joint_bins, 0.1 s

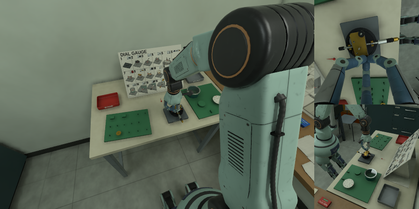R joints 1 19 110 -7 41 -135, 445 -27 84, 3 -8 -100, -76 64 -7, 1, tips 0 -8 145, 7 5 145, -7 3 145. Torso joints 255. Base. Head -17 50. Camera 47 187 649, 62 -19 -77, -29 -96 0

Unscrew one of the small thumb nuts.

128 127 128 129 128 171 21 128 125 129 131 130 129 125 130 129 128 128 128 128 128 128
